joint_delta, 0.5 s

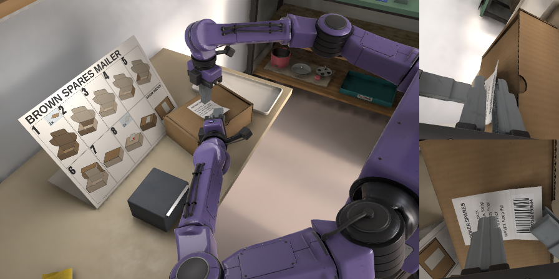R joints 99 2 83 47 -42 -112 -1, 615 -17 120, -1 0 -100, -99 14 1, 0. L joints 70 52 91 111 10 3 -17, 549 5 102, 50 -84 -18, -27 4 -96, 14. Torso joints 656. Base. Camera 112 608 794, 42 -54 -73, -80 -60 -2

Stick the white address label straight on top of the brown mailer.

R492506494514488521495500 L499499501500500500500495 B500500500
